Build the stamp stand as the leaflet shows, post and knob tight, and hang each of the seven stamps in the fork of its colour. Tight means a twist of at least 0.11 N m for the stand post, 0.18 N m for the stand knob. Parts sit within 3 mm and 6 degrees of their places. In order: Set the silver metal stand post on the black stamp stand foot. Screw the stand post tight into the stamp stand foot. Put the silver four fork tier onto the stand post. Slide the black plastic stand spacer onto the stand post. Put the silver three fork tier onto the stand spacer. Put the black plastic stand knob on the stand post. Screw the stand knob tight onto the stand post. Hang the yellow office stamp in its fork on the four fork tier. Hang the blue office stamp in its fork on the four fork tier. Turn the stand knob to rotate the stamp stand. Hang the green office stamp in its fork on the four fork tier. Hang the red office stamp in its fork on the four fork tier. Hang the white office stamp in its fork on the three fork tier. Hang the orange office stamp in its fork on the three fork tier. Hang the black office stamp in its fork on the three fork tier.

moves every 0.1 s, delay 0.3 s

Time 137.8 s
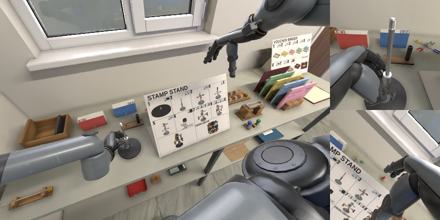C546 R548561362500600500451500587096t517487622i529606624m506607625r482607621e597505262 L455637332547578540565499424035t517478623i526427625m506426624r487460566e385559249

Lt500497500i500505500m500504500
Lt500497500i500505500m500504500
Lt500497500i500505500m500504500
Lt500497500i500505500m500504500
Lt499496500i500501500m500504500
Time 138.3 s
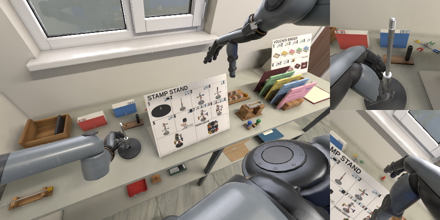C546 R548561362500600500451500587096t517487622i529606624m506607625r482607621e597505262 L455637332547578540565499424024t517474623i525434625m506432624r487460566e384559249

Lm500504500
Lt500496500m500504500
Lt500496500m500499500
Lt500496500m500499500
Lt501494498i500505498m500504498
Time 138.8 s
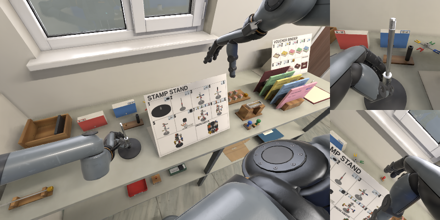C546 R548561362500600500451500587096t517487622i529606624m506607625r482607621e597505262 L455637333547578540565499424015t517470623i525437625m506438624r487460566e385559249

Lt502483494i499511497m500511496r500500498
Lt503477490i499514495m500514494r500500497
hold
Lr500500497
Lr500500497
hold
Lr500500497
hold
L500501499
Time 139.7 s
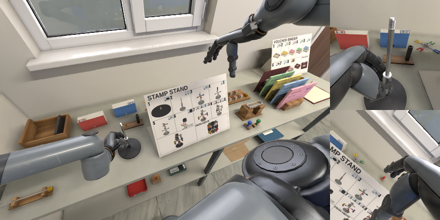C546 R548561362500600500451500587096t517487622i529606624m506607625r482607621e597505262 L455637333547579540565499424010t517466623i525439624m506439624r487460562e385559249

L500502499r500499498
L500504499t503476490i499513495m500513494r500499498
L500505499t504473488i499515494m500515493
L500505499t504470487i499517494m500517493r500499499
Lt504468485i499517493m500517492
Lr500499499
hold
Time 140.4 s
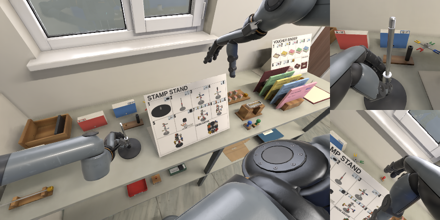C546 R548561362500600500451500587096t517487622i529606624m506607625r482607621e597505262 L455637333547578541565500424010t517466623i525439624m506440624r487459557e384560249

hold
hold
L500505499499501500500
L500505499499503500500
L500505499499504500500
L500505499499505500500
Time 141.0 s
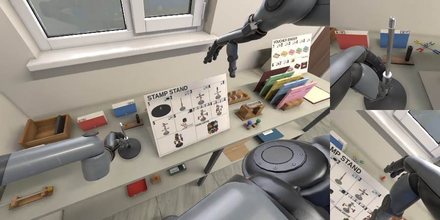C546 R548561362500600500451500587096t517487622i529606624m506607625r482607621e597505262 L455637333547578541565500424010t516466623i525440624m506440624r486457556e384560249

L500505499499505499500
L500505499499505499500
L500505499499505500500
L500505499499505500500
L500505500499505500500
